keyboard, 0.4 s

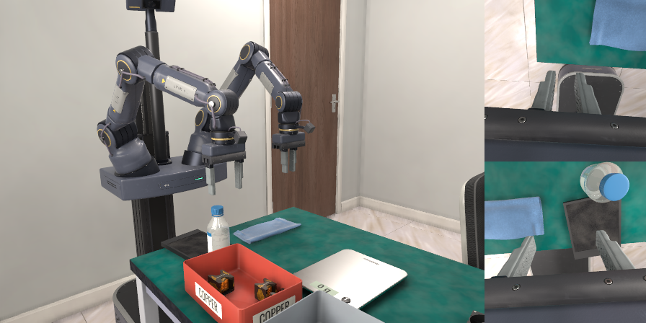R -53 257 908, 0 100 0, -80 0 -60, 76. L 150 269 1157, -1 100 0, -80 0 -60, 24. Camera 431, -1 20 98, 100 3 0

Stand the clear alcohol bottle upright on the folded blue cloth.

R> a17 r6 s68 z11 L> d31 r40 w36
